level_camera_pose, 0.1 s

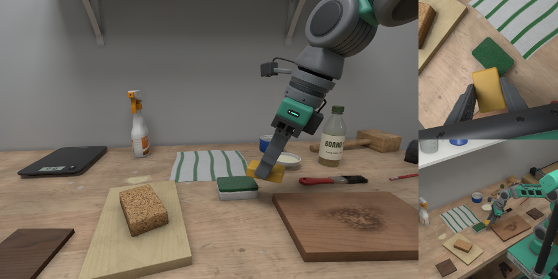R 113 178 387, -32 94 16, 45 0 89, 44. Camera 1150, 0 30 95, 100 1 0
R528545347468594516545500589044

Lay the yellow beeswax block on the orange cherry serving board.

R542545342469594515543500590033
